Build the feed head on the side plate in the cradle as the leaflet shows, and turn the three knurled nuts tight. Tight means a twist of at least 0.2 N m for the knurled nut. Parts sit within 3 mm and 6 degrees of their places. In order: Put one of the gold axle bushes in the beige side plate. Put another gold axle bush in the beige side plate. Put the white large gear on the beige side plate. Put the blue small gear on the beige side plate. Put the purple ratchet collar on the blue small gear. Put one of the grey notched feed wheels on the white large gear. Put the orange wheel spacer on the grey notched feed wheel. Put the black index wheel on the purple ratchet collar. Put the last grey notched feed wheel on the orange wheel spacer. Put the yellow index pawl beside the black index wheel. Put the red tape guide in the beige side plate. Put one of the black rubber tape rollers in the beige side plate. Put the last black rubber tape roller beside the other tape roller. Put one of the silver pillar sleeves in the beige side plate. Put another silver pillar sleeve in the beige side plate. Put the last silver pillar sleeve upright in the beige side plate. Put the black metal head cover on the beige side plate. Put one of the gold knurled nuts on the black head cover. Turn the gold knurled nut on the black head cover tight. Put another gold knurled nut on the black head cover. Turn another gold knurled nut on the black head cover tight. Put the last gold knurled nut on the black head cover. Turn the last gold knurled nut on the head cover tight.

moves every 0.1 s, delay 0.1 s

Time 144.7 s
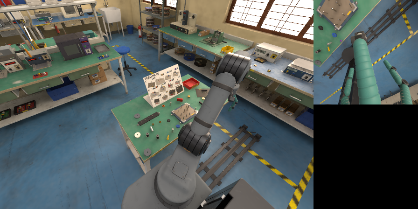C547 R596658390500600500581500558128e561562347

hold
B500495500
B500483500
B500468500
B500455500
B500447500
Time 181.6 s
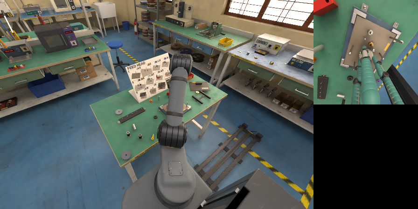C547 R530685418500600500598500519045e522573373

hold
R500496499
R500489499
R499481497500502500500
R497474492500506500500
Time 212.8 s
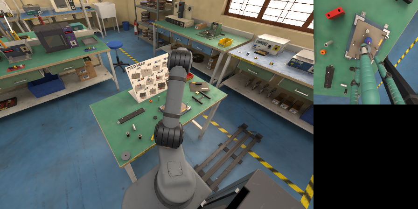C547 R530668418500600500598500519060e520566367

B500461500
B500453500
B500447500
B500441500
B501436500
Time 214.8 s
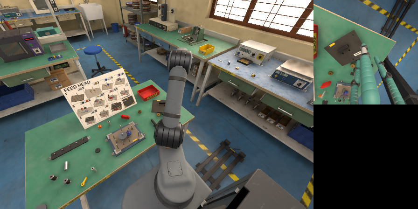C547 R530668417500600500598500519060e519567366

hold
hold
hold
R490501497
R478501493500500500503
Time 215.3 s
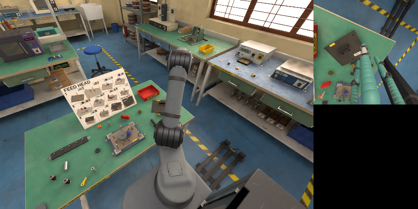C547 R530668417500600500598500519060e519566366

R463501489500500500503
R455502486500500500495
R450502485
R449503484500500500493
R447503484
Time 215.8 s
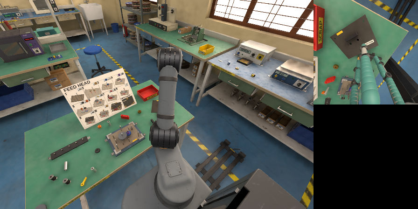C547 R511669411500600500598500519055e507563362

R446503484
R446503483
R446503483500500500496
R447503483
R447503483
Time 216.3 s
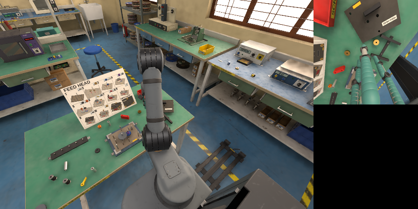C547 R482671402500600501598500519050e488560356

R447503484
R448503484499500501496
R448503484
R447504484
R447503484
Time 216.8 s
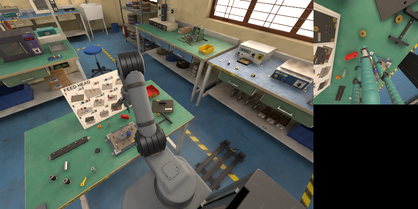C547 R453672393500600500598500518046e471562351

R447503484500499500497
R447503485
R448503484
R447502483
R448503484501500501496
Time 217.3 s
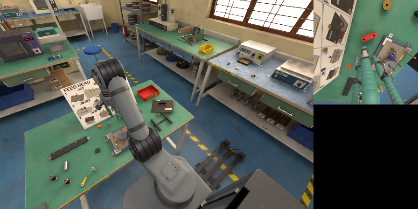C547 R424674385501600499598499519043e453568346

R449504485
R453505486
R465506490
R479507493
R490505497
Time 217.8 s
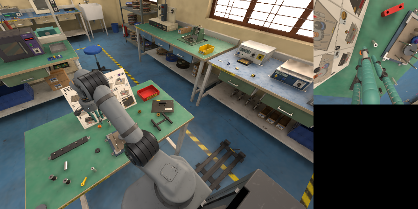C547 R399676377501600500598499519039e438576342

hold
hold
hold
R498508500
R495517499
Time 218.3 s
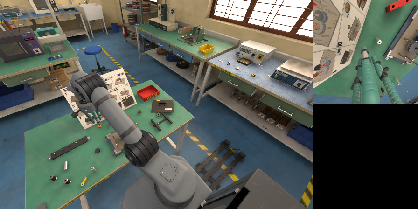C547 R396678376500600500598500519039e436578341

R496524499
R498525500
R500521500
R500515500
R500507500
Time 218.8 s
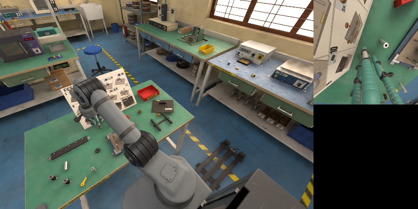C547 R395689376500600500598500519039e433584343

R500502500
hold
R500500500500500500473
hold
hold
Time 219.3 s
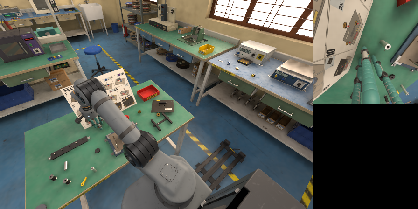C547 R395691376500600500598500519039e433585343

hold
hold
hold
hold
hold
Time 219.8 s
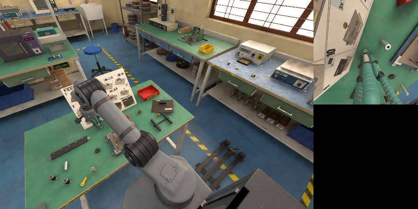C547 R395691376500600500598500519020e433585343

hold
hold
R503490498
R508480496
R522475490
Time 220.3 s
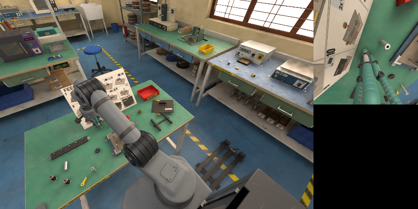C547 R396689375500600500598500519020e433584343

R535476484
R543479479
R547482476
R549486476
R549488476
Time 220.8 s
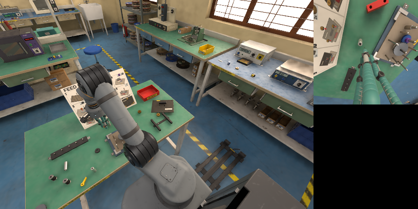C547 R414677367499600501598501519020e447565335

R548490476
R545491477
R536495482
R525499488
R515503494
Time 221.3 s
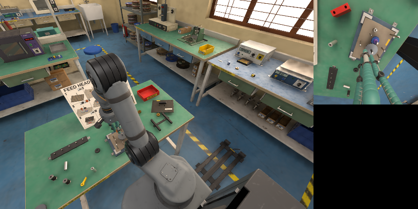C547 R436672356499600501598501519020e462553326

R507504498
hold
hold
R500500499
hold
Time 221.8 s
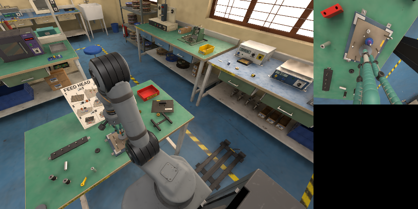C547 R442673353500600500598500519020e464552325

hold
R500501500
R499503499
R499504499
R500504500
R501505500
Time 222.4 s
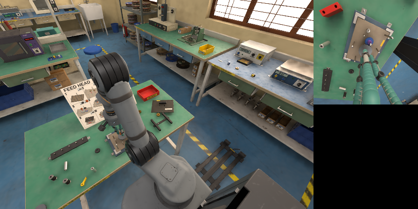C547 R441674353500600500598500519020e463553326

R500506500
R500505500
R500504500
R500504500
R500505500
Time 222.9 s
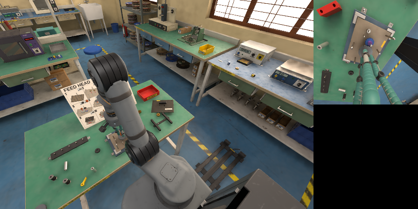C547 R441677353500600500598500519020e462554328

R500505500
R500505500
R500505500
R500505500
R500505500
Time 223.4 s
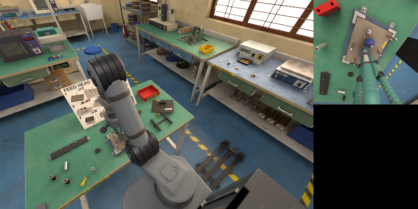C547 R441679353500600500598500519020e460555329

R500504500
R500502500
hold
hold
R500501500500500500514
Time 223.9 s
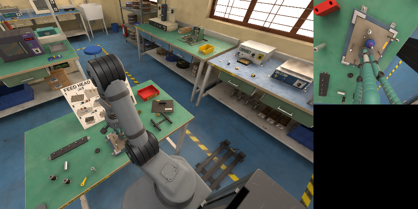C547 R441681353500600500598500519020e459556330

R500501500500500500507
hold
hold
R499495500
R498487500
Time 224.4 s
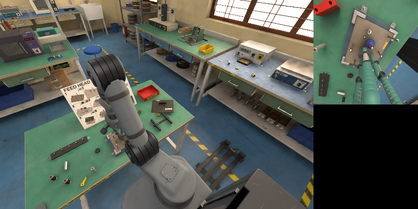C547 R442681353500600500598500519027e459556330

R492480496500501500504
R481476489500503500500
R469480482500505500507
R461489477500506500500
R457498475499506500506
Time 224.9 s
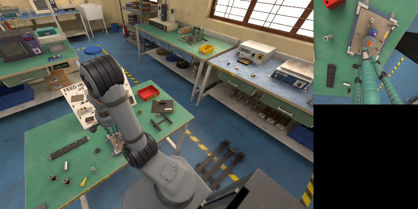C547 R434671349500600500599500515034e460552321

R456503475499506500500
R458506477500506500506
R460509477500505501500
R468511482500504501500
R481513489
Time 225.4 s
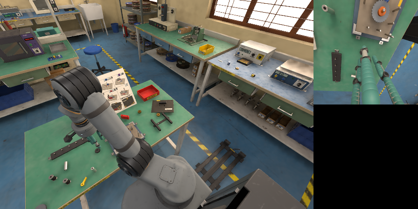C547 R409674334501600500600499503045e445556314

R492511495500501501500
hold
R500501500500500501504
hold
hold
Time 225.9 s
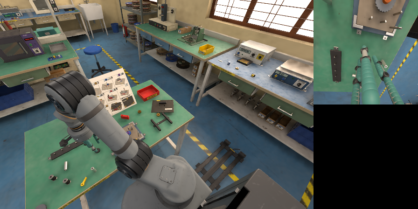C547 R406677332500600500600500502048e440559313

R500500501500500500497
hold
hold
hold
R499509499
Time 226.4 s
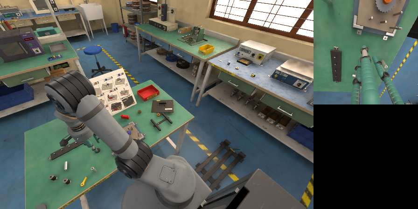C547 R406677332500600500600500502046e440559313

R498518499
R498525499
R499526500
R501521500
R501514500
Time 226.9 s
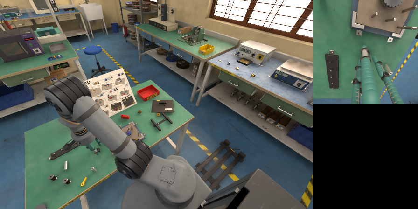C547 R405688332500600500600500502046e434564316

R500507499
hold
hold
R500499500500500500473
hold
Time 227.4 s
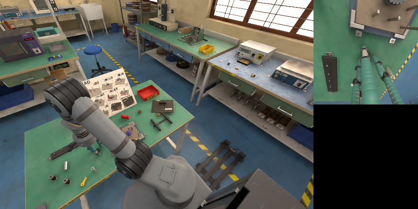C547 R405691332500600500600500502046e432566317

hold
hold
hold
hold
hold
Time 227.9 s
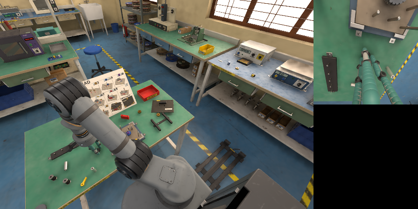C547 R405691332500600500600500502029e432566317

hold
hold
hold
R501492501
R503482502
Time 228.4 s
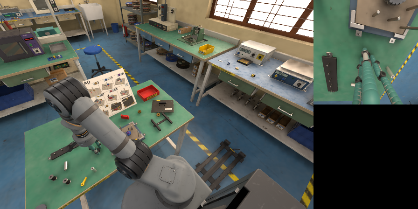C547 R405690332500600500600500502029e432566317

R511473506500501500500
R520469511500503500500
R530472518500504500500
R537479523500505499500
R541486525499505499500
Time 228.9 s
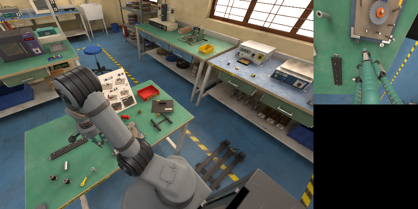C547 R415676338499600501600501497029e445557316

R543491526499505499500
R543494525500505499500
R543495525500505499500
R540496524500505499500
R536498523500504499500
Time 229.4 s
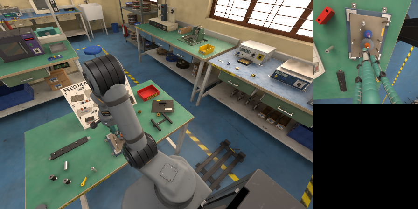C547 R438672352499600500599501488029e461552322

R527500517500503499500
R518502511
R510503506
R505504503
R502503501
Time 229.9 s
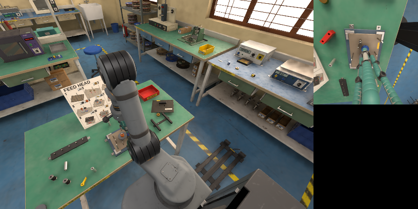C547 R449672359500600500599500484029e469552328

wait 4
R499500500
hold
R499500500
hold
hold
hold
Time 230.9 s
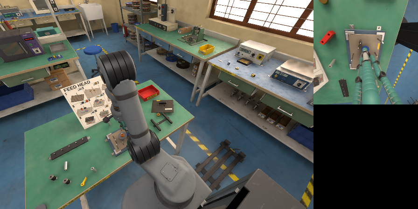C547 R449673359500600500599500484029e468552329

R500501500
R500502500
R500504500
R500505500
R500505500
R500505500
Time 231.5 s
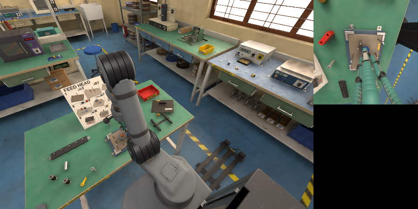C547 R449675359500600500599500484029e467553330

R500506500
R500506500
R500505500
R500505500
R500505500
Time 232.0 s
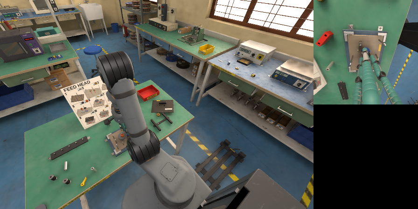C547 R449678359500600500599500484029e466554332

R500505500
R500505500
R500505500
R500503500
hold
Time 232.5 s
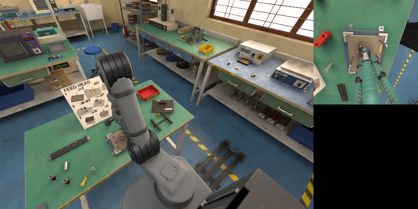C547 R449680359500600500599500484029e465555334

hold
R500500500
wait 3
R500500500500500500514
R500500500500500500506
hold
hold
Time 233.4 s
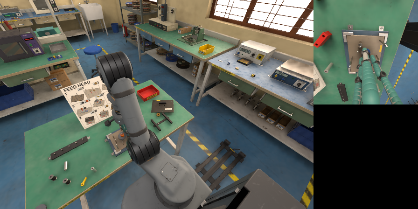C547 R449680359500600500599500484033e465555334

R499497500
R499488499
R494479493
R484473482500498500500
R474474471500497500506
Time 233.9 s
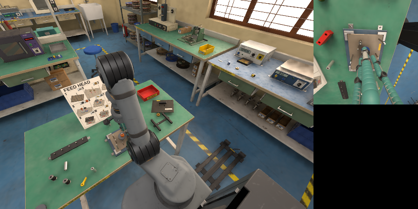C547 R448675357500600500599500484035e466553329

R467482463500496500500
R464492460500496500509
R463498459499496500500
R463501460499496500503
R463503459500495500500
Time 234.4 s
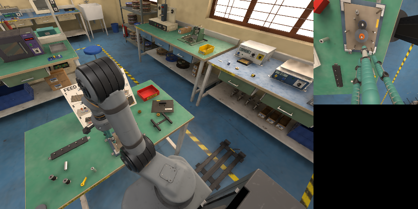C547 R431667339500600500600500491044e461550312

R463504459500495500504
R463504459499496500500
R463504459499496501503
R463504459500496501500
R463504458500496501504
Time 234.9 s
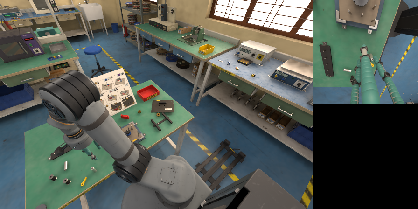C547 R411669316501600500600499499054e448552300

R463505458500495501500
R463505460499495501504
R463504460499496501500
R463504460500496501503
R463504459500495501500
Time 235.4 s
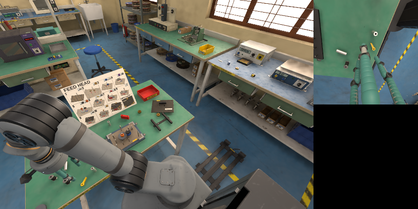C547 R391671294501600500600499507061e434558287

R463504459500496501503
R463505460499496501500
R463505460499496501503
R465506461500495501500
R469507466500496501500
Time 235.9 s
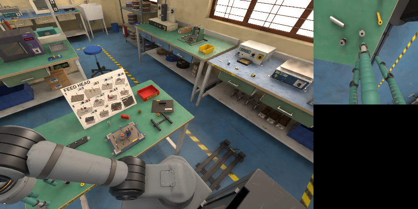C547 R371674272501600500599499515070e421569274

R479508476
R488507487
R495504496
R498501500499499501504
hold
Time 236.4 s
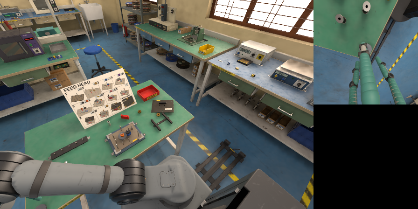C547 R361677260501600500598499518070e414578267

R500499500500500501500
R500500500500500501497
R500500500500500500500
hold
hold
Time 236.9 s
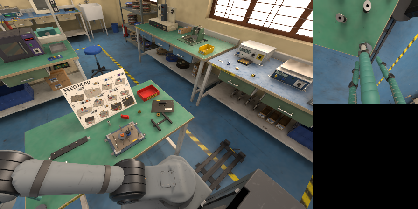C547 R361677260500600500598500519071e414578267

hold
hold
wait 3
R502509500
R503518499
R502524499
